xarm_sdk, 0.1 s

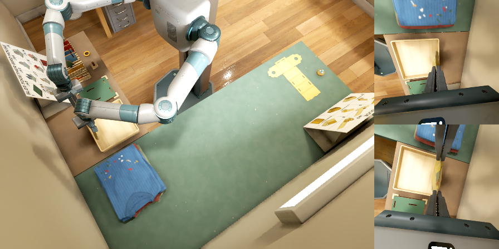R 741 -58 235, 16 17 -97, 98 -14 13, 3. L 753 63 234, 11 -21 -97, 98 -11 13, 3. Base. Camera 749 726 1452, -26 -24 -94, -69 72 1
right.set_servo_cartesian([740.7, -58.2, 234.6, 172.2, -11.0, 83.4])
right.set_gripper_position(21)
left.set_servo_cartesian([753.3, 63.0, 234.2, 172.1, 11.2, 82.2])
left.set_gripper_position(19)
base.move(0.0, 0.0, 0.0)

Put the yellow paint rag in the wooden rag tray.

right.set_servo_cartesian([742.9, -50.9, 208.3, 172.2, -11.0, 78.9])
right.set_gripper_position(8)
left.set_servo_cartesian([764.4, 68.5, 209.0, 171.9, 11.2, 78.1])
left.set_gripper_position(11)
